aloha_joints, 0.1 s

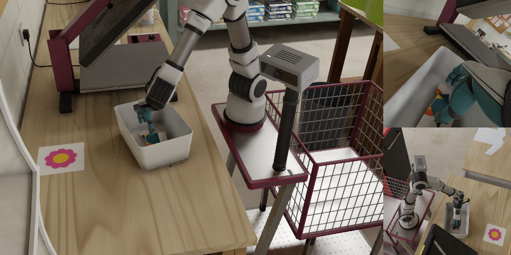R joints -32 16 -1 125 -43 60 135, 680 3 85, 0 -2 -100, 25 -97 2, 73, tips 15 3 124, 21 90 126, 4 90 125, -13 91 122. Camera 786 1201 925, -18 -80 -58, -98 21 1
[-0.553, 0.277, -0.026, 2.181, -0.750, 1.041, 2.359, 0.76, 0.015, 0.003, 0.124, 0.021, 0.090, 0.126, 0.004, 0.090, 0.125, -0.013, 0.091, 0.122]

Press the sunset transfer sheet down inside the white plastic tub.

[-0.547, 0.187, -0.020, 2.121, -0.701, 1.157, 2.248, 0.76, 0.015, 0.003, 0.124, 0.021, 0.090, 0.125, 0.004, 0.090, 0.125, -0.013, 0.091, 0.122]
